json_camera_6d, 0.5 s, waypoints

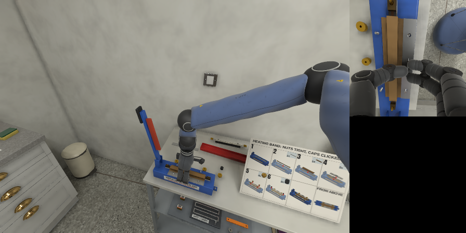R 57 316 780, 1 84 54, -34 51 -79, 0, tips 0 -11 158, 15 9 160, -15 9 159. Camera 766, 0 -84 -54
{"arm": {"position": [0.057, 0.316, 0.780], "rotation": [0.940, 0.180, -0.291, -0.342, 0.510, -0.789], "gripper": 0.000, "thumb": [0.000, -0.011, 0.158], "index": [0.015, 0.009, 0.160], "middle": [-0.015, 0.009, 0.159]}}

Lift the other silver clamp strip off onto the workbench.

{"arm": {"position": [0.057, 0.306, 0.774], "rotation": [0.940, 0.179, -0.291, -0.342, 0.509, -0.790], "gripper": 0.000, "thumb": [0.000, -0.006, 0.155], "index": [0.015, 0.003, 0.157], "middle": [-0.015, 0.004, 0.158]}}
